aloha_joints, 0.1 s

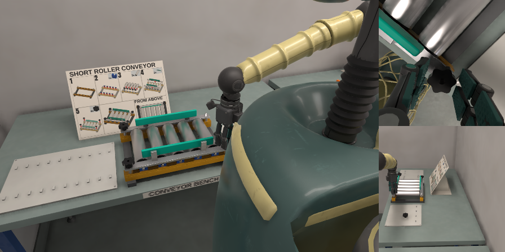R joints 115 38 65 134 -82 -71 -113, 499 -63 102, 0 0 -100, 40 -92 0, 48. Torso joints 603. Base. Camera -157 282 659, 79 -24 -56, -31 -95 -2
[2.002, 0.665, 1.139, 2.343, -1.428, -1.234, -1.973, 0.43, 0.603, 0.000, 0.000, 0.000]

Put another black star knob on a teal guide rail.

[1.980, 0.672, 1.160, 2.344, -1.439, -1.251, -2.405, 0.43, 0.604, 0.000, 0.000, 0.000]
